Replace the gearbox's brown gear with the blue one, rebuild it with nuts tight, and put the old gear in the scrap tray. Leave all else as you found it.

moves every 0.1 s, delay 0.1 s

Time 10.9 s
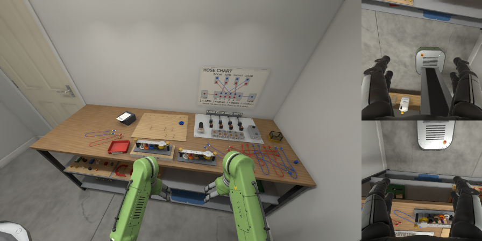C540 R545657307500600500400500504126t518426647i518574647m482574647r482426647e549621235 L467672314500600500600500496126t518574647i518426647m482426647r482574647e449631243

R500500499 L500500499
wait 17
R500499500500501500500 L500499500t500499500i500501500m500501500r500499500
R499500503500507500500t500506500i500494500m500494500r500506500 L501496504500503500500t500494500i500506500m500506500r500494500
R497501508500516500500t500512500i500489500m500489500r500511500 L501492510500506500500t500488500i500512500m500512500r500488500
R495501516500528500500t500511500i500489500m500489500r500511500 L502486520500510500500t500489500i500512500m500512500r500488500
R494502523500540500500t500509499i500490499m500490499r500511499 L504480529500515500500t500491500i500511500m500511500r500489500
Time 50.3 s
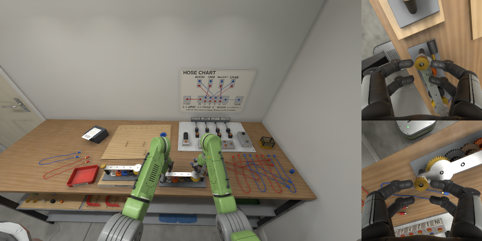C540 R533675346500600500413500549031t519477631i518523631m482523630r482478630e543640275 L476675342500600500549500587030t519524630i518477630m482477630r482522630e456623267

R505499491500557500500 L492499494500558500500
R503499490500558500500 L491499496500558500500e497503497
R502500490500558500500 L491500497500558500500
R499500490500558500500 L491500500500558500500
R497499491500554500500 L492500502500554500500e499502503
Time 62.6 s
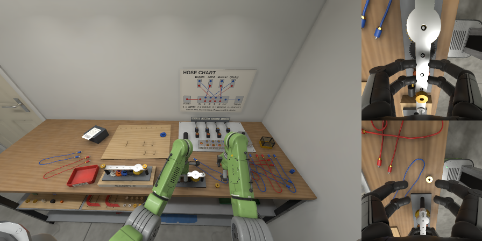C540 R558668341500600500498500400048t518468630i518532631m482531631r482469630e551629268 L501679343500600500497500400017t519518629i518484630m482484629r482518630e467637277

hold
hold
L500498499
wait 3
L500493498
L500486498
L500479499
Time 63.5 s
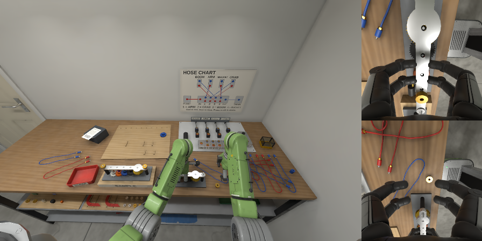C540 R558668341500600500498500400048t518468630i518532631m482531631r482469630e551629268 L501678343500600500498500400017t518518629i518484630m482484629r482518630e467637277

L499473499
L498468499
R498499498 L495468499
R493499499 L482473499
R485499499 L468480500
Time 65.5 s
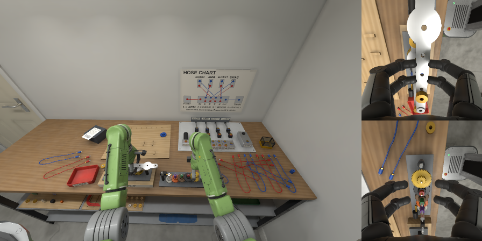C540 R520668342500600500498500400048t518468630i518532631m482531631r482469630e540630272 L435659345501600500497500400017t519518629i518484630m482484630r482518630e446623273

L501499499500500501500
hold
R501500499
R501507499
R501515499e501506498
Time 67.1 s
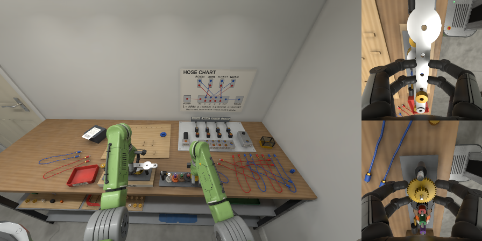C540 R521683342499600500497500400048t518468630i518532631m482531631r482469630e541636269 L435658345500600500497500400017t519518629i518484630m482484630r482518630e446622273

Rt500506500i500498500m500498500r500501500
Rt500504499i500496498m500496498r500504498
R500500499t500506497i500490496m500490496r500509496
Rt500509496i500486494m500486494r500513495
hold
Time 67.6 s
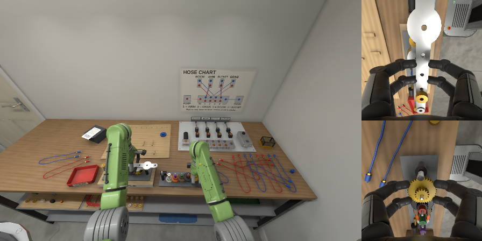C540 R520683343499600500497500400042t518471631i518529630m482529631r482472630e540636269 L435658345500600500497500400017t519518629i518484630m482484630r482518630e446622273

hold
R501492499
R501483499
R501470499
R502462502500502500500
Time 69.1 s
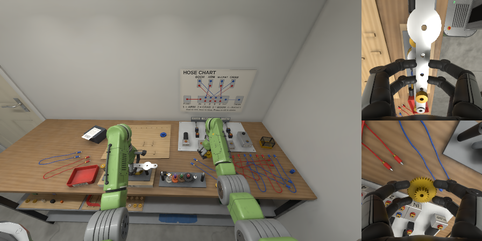C540 R545677378500600498406499465042t518471631i518529630m482529630r482473630e546623300 L435659345500600500497500400017t519518629i518484630m482484630r482518630e446623273

R507540508502509500500 Lt499487492i500520488r500478488
R502538502
R500528499
R499515498
R499506498
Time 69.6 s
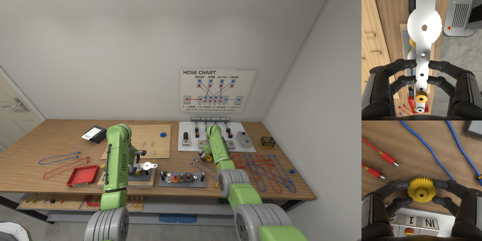C540 R548695382500600499403500477042t518471631i518529630m482528630r482473630e548622305 L435659345500600500497500400017t518518629i518484630m482484630r482517630e445623273

R500502498501500500500
hold
hold
Rt500505498i500493498m500493498r500506498
Rt500500501i500499500m500499500r500501500
Rt500499500i500501500m500501500r500499500
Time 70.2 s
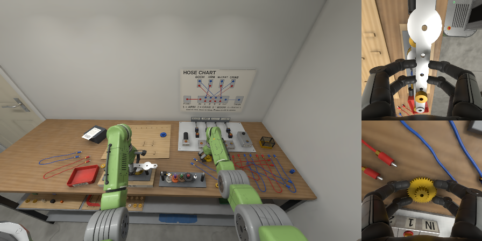C540 R548696382500600500403500477042t518471631i518529630m482528630r482473630e548623305 L435659345500600500497500400017t517518629i518484630m482484630r482517630e446623273

Rt500498500i500502500m500502500r500498500
Rt500497500i500503501m500503500r500497500
hold
Rr500498500
hold
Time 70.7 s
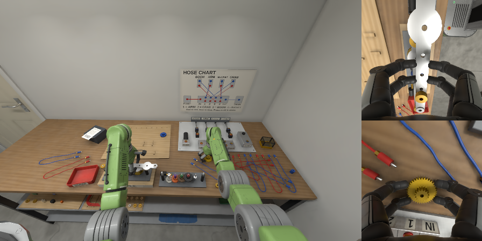C540 R548696382500600500403500477047t518468631i518531631m482531631r482470630e548623305 L435659345500600500497500400017t517518629i518484630m482484630r482517630e445623273

R500495499
R500488499i500502501
R500477499i500500499
R500466498r500499501
R497461494500496500500
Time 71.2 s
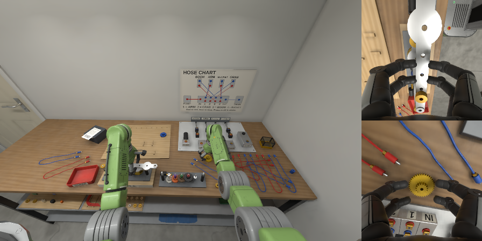C540 R547689382500600500403500477049t518468631i518532631m482532631r482469630e548623304 L435659345500600500497500400017t517518629i518484630m482484630r482517630e445623273

R490463487500489500500 Li499520489m499521488r499479489
R480471477499480500500
R471483468499470499500
R465491462499465499500
R463493459499462500500
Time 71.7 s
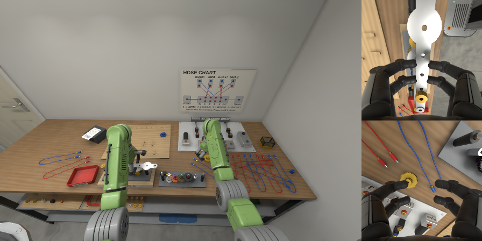C540 R537675371500600501417501444048t518468631i518532630m482532631r482468631e544626296 L435659345500600500497500400017t517518629i518484630m482484630r482517630e445623273

R463493460499462500500
R463495460499462500500 Li499520488m499521488r499479488
R464498461498463500500
R467501463498466500500
R473502470499472500500 Li499520489m499521488r499479488
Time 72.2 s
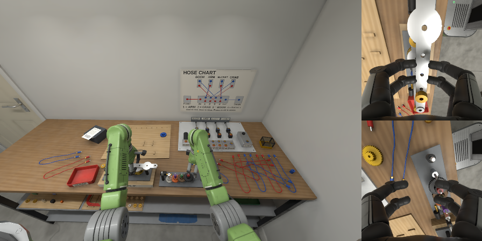C540 R517672350500600501472501404048t518468631i518532630m482532631r482468631e538631280 L435659345500600500497500400017t517518629i518484630m482484630r482517630e446623273

R482502479499481500500 Li499520489m499521488r499479488
R490501488499489500500 Li499520489m499521488r499479488
Li499520488m499521488r499479488
Li499520488m499521488r499479488
Li499520489m499521488r499479488
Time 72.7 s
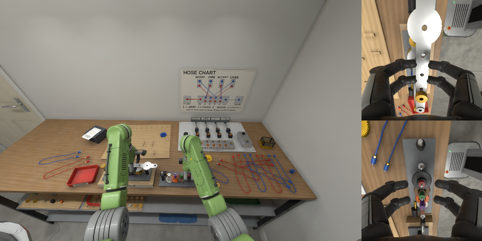C540 R510673343500600500497500400048t518468631i518532630m482532631r482468631e536632273 L435659345500600500497500400017t517518629i518484630m482484630r482517630e446623273

Li498520489m499521488r499479488
Li498520488m498521487r498479488
Li498520488m498521487r498479488
R501499498 Li498520489m498521488r498479488
Li498520489m498521488r498479488
R501499499 Li498520489m498521488r498479488
Li498520488m498521487r498479488
Li498520488m498521487r498479488
R501500499 Li498520488m498521487r498479488
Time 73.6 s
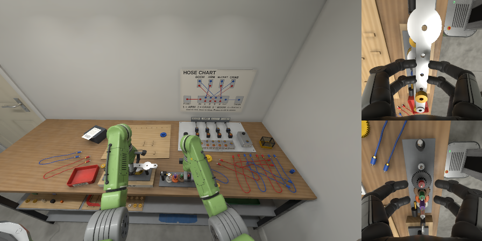C540 R510673343500600500497500400048t518468631i518532630m482532631r482468631e536632273 L435659345500600500497500400017t517518629i518484630m482484630r482517630e446623273

R501506499 Li498520489m498521488r498479488
R501513499 Li498520489m498521488r498479488
R500522498 Li498520488m498521487r498479488
R500527498 Li498520488m498521487r498479488
R501523499 Li498520488m498521487r498479488
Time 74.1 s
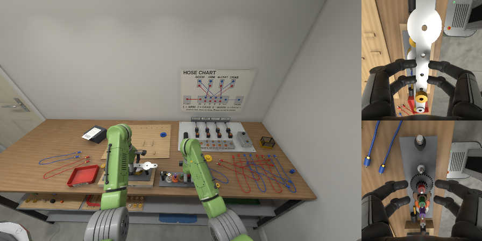C540 R510680343500600499497499400048t518468631i518532630m482532631r482468631e536635273 L435659345500600500497500400017t517518629i518484630m482484630r482517630e446623273

R501513499 Li498520489m498521488r498479488
R500506498 Li498520489m498521488r498479488
Li498520488m498521487r498479488
R501499499 Lt501488493i498520488m498521487r498479488
Li498520488m498521487r498479488
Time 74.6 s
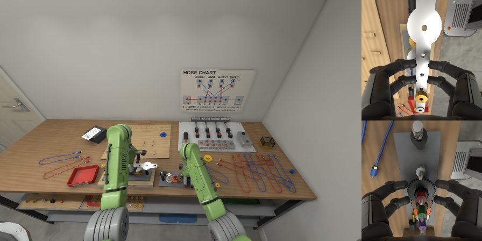C540 R510686343500600500497500400048t518468631i518532630m482532631r482468631e537638272 L435659345500600500497500400017t517518629i518484630m482484630r482517630e446623273

Rt500502499i500497500m500497500r500503500 Li498520489m498521488r498479488
Rt500504499i500495500m500495500r500505500 Li498520488m498521487r498479488
Rt500504500m500495500r500505500 Li498520488m498521487r498479488
Rt500505500i500495500m500495500r500505500 Li498521488m498521487r498478488
Rt500505500i500495500m500495500r500505500 Li498520488m498521487r498478488
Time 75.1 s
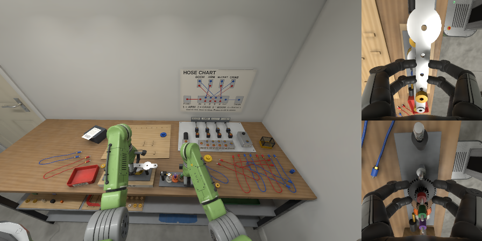C540 R510686343500600500497500400041t518472631i518528630m482528631r482472631e537638272 L435659345500600500497500400017t519518629i518484630m482484630r482517630e446623273

Rt500501499i500498499m500498499r500502499 Li498520488m498521487r498479488
Rt500503498i500493497m500493497r500507497 Li498520488m498521487r498478487
Rt500507497i500489495m500488495r500511495 Li498520488m498521487r498478487
Rt500508497i500487495m500487494r500513494 Li498520488m498521487r498478487
Li498520488m498521487r498479487
Li498520488m498521487r498479487
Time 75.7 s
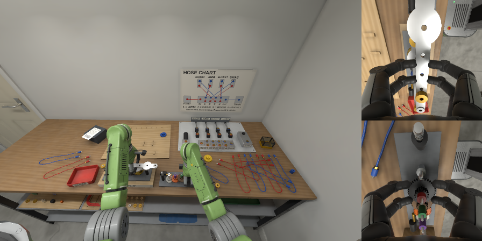C540 R510686343500600500497500400038t518473631i518527630m482526630r482473631e537638272 L435659345500600500497500400017t519518629i518484630m482484630r482517630e446623273

Rm500487495 Li498520488m498521487r498478487
Li498520488m498521487r498479488
Li497520488m498521487r498479488
R501495499 Li497520488m498521487r498479488
R501488499 Li497520488m498521487r498478487
R501477499 Li497520488m498521487r498478487
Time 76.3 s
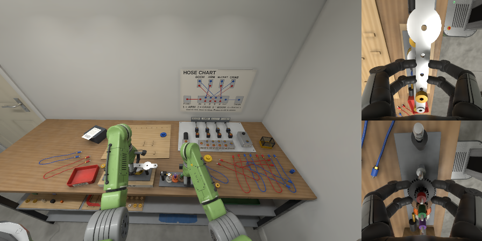C540 R510685343500600500497500400038t518472631i518527630m482526630r482473631e537637272 L435659345500600500497500400017t519518629i518484630m482484630r482517630e446623273

R500468499 Li497520488m498521487r497479487
R501464500 Li497520488m498521487r497479488
R504464502500501500500 Li497520488m498521487r497479488
R511475510500510500500 Li497520488m497521487r497479487
R520489519499520500500 Li497520488m497521487r497478487
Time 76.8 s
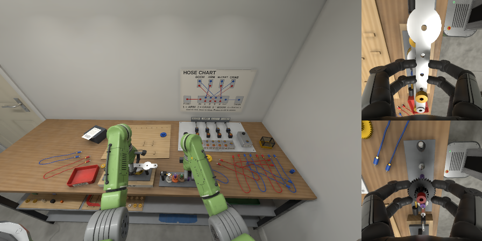C540 R511669343500600501497501400038t518472631i518527630m482526630r482473631e536630274 L435659345500600500497500400017t519518629i518484630m482484630r482517630e446623273

R527501527499528500500 Li497520488m497521487r497478487
R532508533500532500500 Li497520488m497521487r497479487
R534510535501534500500 Li497520488m497521487r497479487
R535510535501535500500 Li497520488m497521487r497479487
R536510535501535500500 Li497520488m497521487r497479488
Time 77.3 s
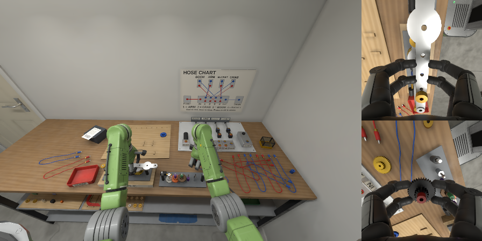C540 R526670358500600499447499415038t518472631i518527630m482526630r482473631e540629286 L435659345500600500497500400017t519518629i518484630m482484630r482517630e446623273

R535510535501535500500 Li497520488m497521487r497479488
R533510534502534499500 Li497520488m497521487r497479487
R530511531502531499500 Li497520488m497521487r497479487
R523519522502523500500 Li497520488m497521487r497479487
R515527514502515500500 Li497520488m497521487r497479488
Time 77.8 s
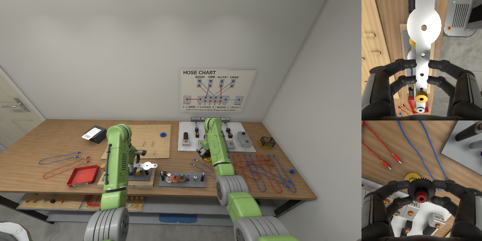C540 R544676377500600499407500463038t518472631i518527630m482526630r482473631e546624301 L435659345500600500497500400017t519518629i518484630m482484630r482517630e445623273

R507530506502507500500 Li497520488m497521487r497479488
R501526501 Li497520488m497521487r497479487
R499519498501500500500 Li497520488m497521487r497479487
R499511498 Li497520488m497521487r497479487
R500505499 Li497520488m497521487r497479488
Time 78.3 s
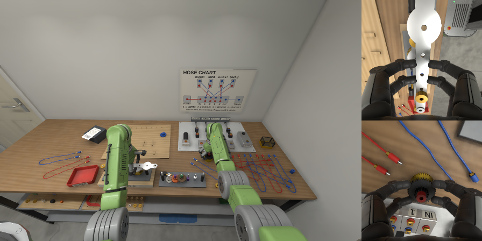C540 R548690381500600499403500477038t518472631i518527630m482526630r482473631e548623304 L435659345500600500497500400017t519518629i518484630m482484630r482517630e445623273

Li497520488m497521487r497479488
Li497520488m497521487r497479487
Li497520488m497521487r497479487
Rt500506497i500491497m500491497r500510496 Li497520488m497521487r497479487
Rt500502499i500497499m500497499r500504499 Li497520488m497521487r497479488
Rt500499500i500501500m500501500r500499500 Li497520488m497521487r497479488
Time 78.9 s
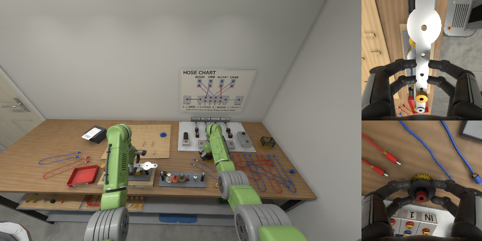C540 R548691382500600500403500476038t519473631i518527630m482526630r482473631e548623304 L435659345500600500497500400017t519518629i518484630m482484630r482517630e445623273

Rt500498500 Li497520488m497521487r497479487
Rt500497500i500502500m500502500r500497500 Li497520488m497521487r497479487
Rt500497500i500503500m500503500r500497500 Li497520488m497521487r497479487
Rt500496500i500505500m500504500r500496500 Li497520488m497521487r497479488
Rt500498500i500503500m500504500 Li497520488m497521487r497479488
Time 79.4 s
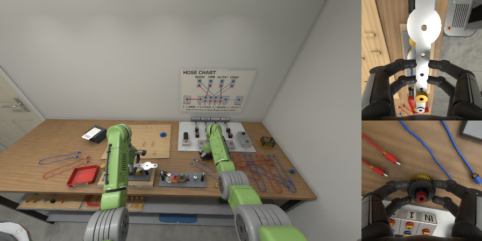C540 R548692382500600500403500476044t519469630i518529630m482529631r482471631e548623304 L435659345500600500497500400017t519518629i518484630m482484630r482517630e446623273

Ri500502500 Li497520488m497521487r497479487
Li497520488m497521487r497479487
R500497499 Li497520488m497521487r497479487
R500491498 Li497520489m497521487r497479488
R500482498 Li497520489m497521487r497479488
R500470498 Li497520488m497521487r497479488
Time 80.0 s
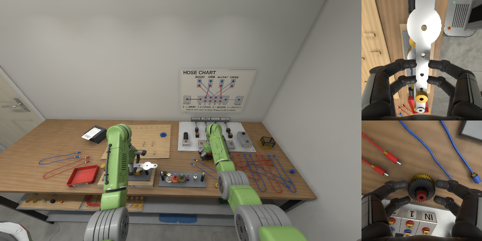C540 R547690382500600500403500477048t519468630i518532630m482532630r482468631e548623304 L435659345500600500497500400017t519518629i518484630m482484630r482517630e445623273

R497462496500498500500 Li497521488m497521487r497479488
R486467486500489500500 Li497521488m497521487r497479488
R474479476499478500500 Li497520488m497521487r497479488
R464489468499470500500 Li497520488m497521487r497479488
R458495464499467500500 Li497520488m497521487r497479488
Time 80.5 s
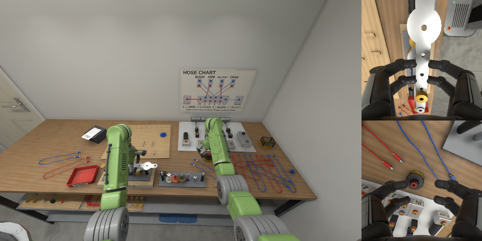C540 R541675376500600501408500460048t519468631i518532630m482532630r482468631e545625300 L435659345500600500497500400017t519518629i518484630m482484630r482517630e445623273

R457498463499465500500 Li497520488m497521487r497479488
R457498463499465500500 Li497520488m497521487r497479488
R457499462499465500500 Li497520488m497521487r497479488
R458499463499465500500 Li497520488m497521487r497479488
R459499465499467500500 Li497520488m497521487r497479488
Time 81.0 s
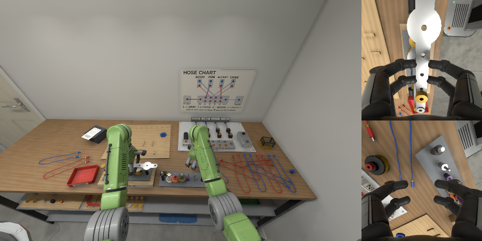C540 R518673357500600501450501413048t519468630i518532630m482532630r482468631e537632285 L435659345500600500497500400017t519518629i518484630m482484630r482517630e446623273

R463500467499470500500 Li497520488m497521487r497479488
R473500475499477500500 Li497520488m497521487r497479488
R483500485499486500500 Li497520488m497521487r497479488
R493500493500493501500 Li497520488m497521487r497479488
R499500497500498501500 Li497520488m497521487r497479488
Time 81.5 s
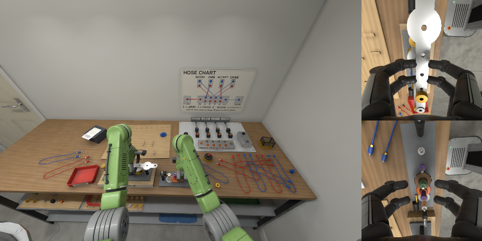C540 R501673344501600500496500400048t519468631i518532630m482532630r482468631e532633276 L435659345500600500497500400017t519518629i518484630m482484630r482517630e446623274

Re500491500 Li497520488m497521487r497479488
Li497520488m497521487r497479488
Li497520488m497521487r497479488
R501500499t500500501 Li497520488m497521487r497479488
R500507499t500503500i500496499m500496499r500504499 Li497520488m497521487r497479488
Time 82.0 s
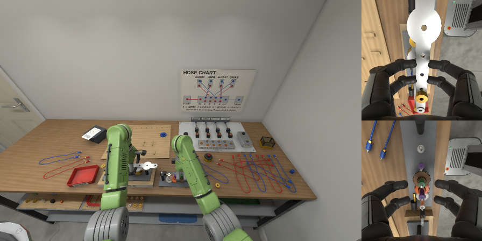C540 R501673343500600500497500400048t519468631i518532630m482532630r482468631e532632275 L435659345500600500497500400017t519518629i518484630m482484630r482517630e446623273

R500516499t500501500i500499500m500499500r500501500 Li497521488m497521487r497479488
R501526499t500503499i500495499m500495499r500505499 Li497521488m497521487r497479488
R501532499t500499500i500501501m500501501r500499501 Li497520488m497521487r497479488
R501527498r500499500 Li497520488m497521487r497479488
R500516498 Li497520488m497521487r497479488
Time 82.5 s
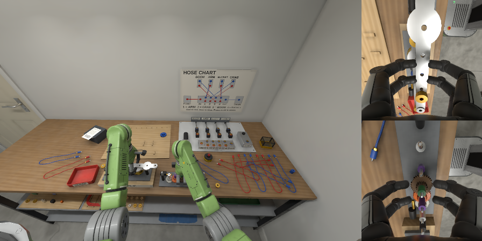C540 R501684343500600500497500400043t519470630i518528630m482529630r482471630e533637274 L435659345500600500497500400017t519518629i518484630m482484630r482517630e446623273

R501507498m500501500 Li497521488m497521487r497479488
R501501499r500499500 Li497521488m497521487r497479488
Li497520488m497521487r497479488
Li497520488m497521487r497479488
Rt500502500i500497500m500497500r500503500 Li497520488m497521487r497479488
Rt500504500i500495500m500495500r500505500 Li497521488m497521487r497479488
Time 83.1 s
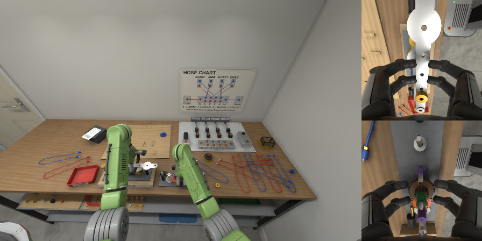C540 R501688343500600500497500400046t519469631i518530631m482531631r482469630e533638274 L435659345500600500497500400017t519518629i518484630m482484630r482517630e446623273

Ri500495500m500495500 Li497521488m497521487r497479488
Rt500505500i500495500m500495500r500505500 Li497520488m497521487r497479488
Rt500504500i500495500m500495500r500505500 Li497520488m497521487r497479488
Ri500498500m500495500r500505500 Li497520488m497521487r497479488
Rt500499499m500499499r500501499 Li497521488m497521487r497479488
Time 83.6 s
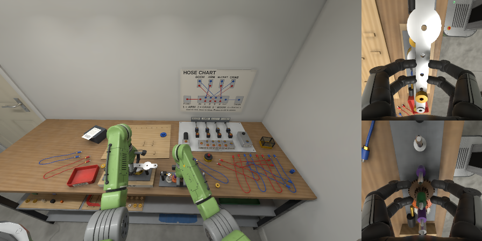C540 R501688343500600500497500400035t519474631i518525631m482524631r482475631e533638274 L435659345500600500497500400017t519518629i518484630m482484630r482517630e446623273

Rt500502498i500493497m500495497r500505497 Li497521488m497521487r497479488
Rt500505497i500489495m500490495r500510495 Li497520488m497521487r497479488
Rt500505498m500492496r500510496 Li497520488m497521487r497479488
Ri500490496m500492497 Li497520488m497521487r497479488
Li497521488m497521487r497479488
R501495499 Li497521488m497521487r497479488
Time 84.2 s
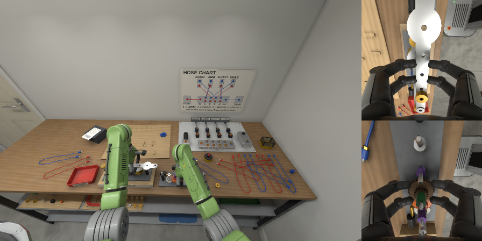C540 R501688343500600500497500400035t519474630i518524631m482523630r482475630e533638274 L435659345500600500497500400017t519518629i518484630m482484630r482517630e446623273

R501488499 Li497520488m497521487r497479488
R501478499 Li497520488m497521487r497479488
R501469499 Li497520488m497521487r497479488
R501464499 Li497521488m497521487r497479488
R500464501499502500500t500506498i500488495m500490497r500512496 Li497521488m497521487r497479488
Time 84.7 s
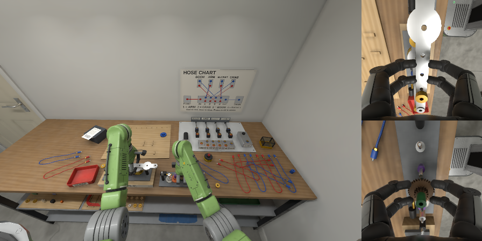C540 R501680343499600501497501400035t519474630i518524631m482523630r482475630e533636274 L435659345500600500497500400017t519518629i518484630m482484630r482517630e446623273

R499475511499512500500t500507497i500487494m500489496r500513495 Li497521488m497521487r497479488
R498489521500524499500r500514494 Li497520488m497521487r497479488
R496505530500535499500i500488494r500512494e491494527 Li497520488m497521487r497479488
R495517536500542500500i500487494m500489495r500514494 Lt500488493i497521488m497521487r497479488
R495526538500547501500 Li497521488m497521487r497479488
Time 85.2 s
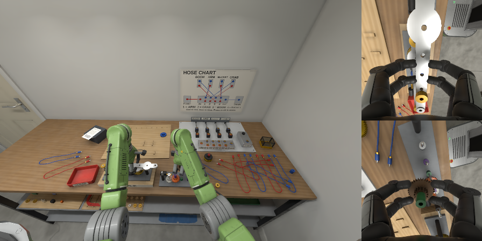C540 R500670352501600500465500406035t519474630i518524631m482523630r482475631e529629284 L435658345500600500497500400017t519518629i518484630m482484630r482517630e446623274

R496529537501549500500 Li497521488m497521487r497479488
R497532531502547500500 Li497521488m497521487r497479488
R497533523502542501500 Li497521488m497521487r497479488
R499531513502528501500e498490510 Li497521488m497521487r497479488
R500525505502512501500 Li497521488m497521487r497479488
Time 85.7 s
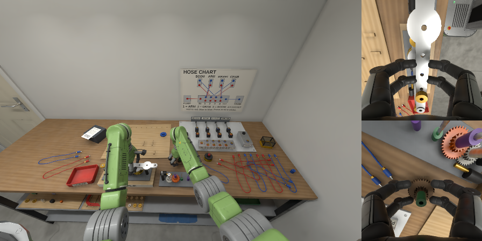C540 R497687369501600498406500466035t519474630i518524631m482523630r482475631e525624298 L435658345500600500497500400017t519518629i518484630m482484630r482517630e446622273

R501518500502504501500 Li497521488m497521487r497479488
R501511499 Li497521488m497521487r497479488
R501505498t500506498i500489495m500491496r500512495 Li497521488m497521487r497479488
Rt500504498i500491496m500493497r500510495 Li497521488m497521487r497479488
Li497521488m497521487r497479488
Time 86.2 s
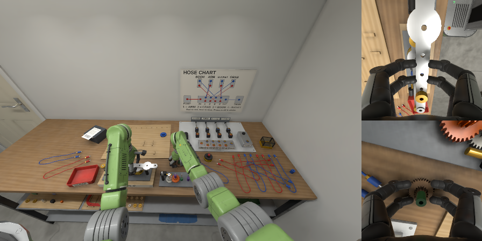C540 R497696371500600500403500477035t519474630i518524631m482523630r482475631e525623300 L435659345500600500497500400017t519518629i518484630m482484630r482517630e446623273

Li497521488m497521487r497479488
R501500499t500503499i500493497m500494498r500508497 Li497521488m497521487r497479488
Rt500501499i500497499m500498499r500503499 L501496499i497521488m497521487r497479488
Rt500499500i500501500m500501500r500499500 L501493499i497521488m497521487r497479488
Rt500498500 L501493499i497521488m497521487r497479488
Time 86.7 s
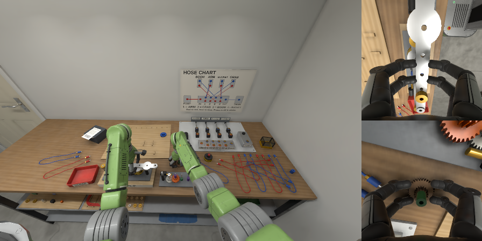C540 R497696371500600500403500477035t519474630i518524631m482523630r482475630e525623300 L435658345500600500497500400017t519518629i518484630m482484630r482517630e446623273

R501498499t500498500i500503500m500502500r500498500 L501493499i497521488m497521487r497479488e500492500
R501492499t500497500i500503500m500503500r500497500e500500500 Li497521488m497521487r497479488
R501484498t500496500i500506500m500507500r500495500e501503499 Li497521488m497521487r497479488
R502473497 Li497521488m497521487r497479488
R505462498 Li497521488m497521487r497479488
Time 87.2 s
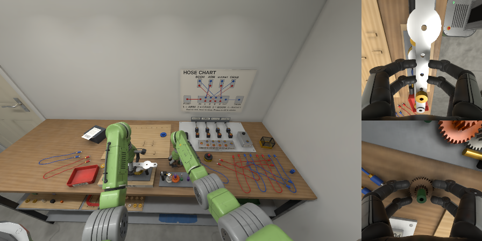C540 R497693371500600500403500477042t519470630i518528631m482526630r482472630e525624299 L435656345500600500497500400017t519518629i518484630m482484630r482517630e446620273

R518465492 Li497521488m497521487r497479488
R531471486 Li497521488m497521487r497479488
R541477482t499501501 Li497521488m497521487r497479488
R546481481 Li497521488m497521487r497479488
R548483480 Li497521488m497521487r497479488
